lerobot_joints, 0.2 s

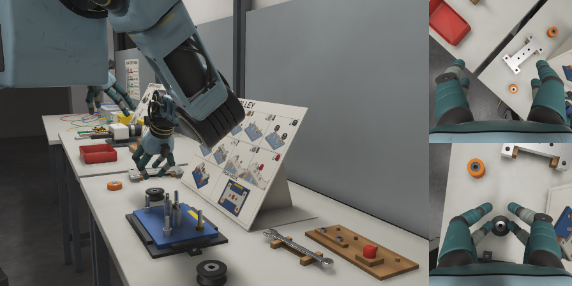R joints 40 -2 -73 78 -137 62 -101, 387 195 78, 8 50 -86, 99 -16 0, 24, tips 19 -20 131, 19 20 131, -19 20 131, -19 -20 131. L joints -24 52 28 134 -138 91 -48, 400 425 229, 42 20 -88, 42 -91 0, 112, tips 19 66 131, 19 -66 131, -19 -66 131, -19 66 131. Torso joints 842. Base. Camera -180 -676 353, 67 72 -19, 73 -68 0
{"right_j1.pos": 39.9, "right_j2.pos": -1.9, "right_j3.pos": -73.2, "right_j4.pos": 78.1, "right_j5.pos": -136.7, "right_j6.pos": 62.4, "right_j7.pos": -101.2, "right_grip.pos": 21, "right_thumb_x.pos": 18.8, "right_thumb_y.pos": -20.4, "right_thumb_z.pos": 131.0, "right_index_x.pos": 18.6, "right_index_y.pos": 19.6, "right_index_z.pos": 131.0, "right_middle_x.pos": -18.6, "right_middle_y.pos": 19.8, "right_middle_z.pos": 131.0, "right_ring_x.pos": -18.6, "right_ring_y.pos": -20.2, "right_ring_z.pos": 130.9, "left_j1.pos": -24.5, "left_j2.pos": 51.7, "left_j3.pos": 27.8, "left_j4.pos": 134.1, "left_j5.pos": -137.6, "left_j6.pos": 91.5, "left_j7.pos": -47.8, "left_grip.pos": 100, "left_thumb_x.pos": 18.6, "left_thumb_y.pos": 66.1, "left_thumb_z.pos": 131.1, "left_index_x.pos": 18.6, "left_index_y.pos": -66.0, "left_index_z.pos": 131.1, "left_middle_x.pos": -18.6, "left_middle_y.pos": -66.0, "left_middle_z.pos": 131.1, "left_ring_x.pos": -18.6, "left_ring_y.pos": 66.1, "left_ring_z.pos": 131.0, "t1.pos": 842.2, "forward.pos": 0.0, "left.pos": 0.0, "turn_left.pos": 0.0}

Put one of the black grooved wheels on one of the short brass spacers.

{"right_j1.pos": 39.3, "right_j2.pos": -1.8, "right_j3.pos": -73.7, "right_j4.pos": 77.1, "right_j5.pos": -137.5, "right_j6.pos": 60.9, "right_j7.pos": -101.3, "right_grip.pos": 21, "right_thumb_x.pos": 18.8, "right_thumb_y.pos": -20.5, "right_thumb_z.pos": 131.1, "right_index_x.pos": 18.6, "right_index_y.pos": 19.8, "right_index_z.pos": 131.1, "right_middle_x.pos": -18.6, "right_middle_y.pos": 19.7, "right_middle_z.pos": 131.0, "right_ring_x.pos": -18.6, "right_ring_y.pos": -20.2, "right_ring_z.pos": 131.0, "left_j1.pos": -24.5, "left_j2.pos": 51.6, "left_j3.pos": 27.9, "left_j4.pos": 134.1, "left_j5.pos": -137.5, "left_j6.pos": 91.4, "left_j7.pos": -47.9, "left_grip.pos": 100, "left_thumb_x.pos": 18.6, "left_thumb_y.pos": 66.1, "left_thumb_z.pos": 131.0, "left_index_x.pos": 18.6, "left_index_y.pos": -66.2, "left_index_z.pos": 131.0, "left_middle_x.pos": -18.6, "left_middle_y.pos": -66.2, "left_middle_z.pos": 131.0, "left_ring_x.pos": -18.6, "left_ring_y.pos": 66.2, "left_ring_z.pos": 131.0, "t1.pos": 842.3, "forward.pos": -0.1, "left.pos": 0.0, "turn_left.pos": 0.0}
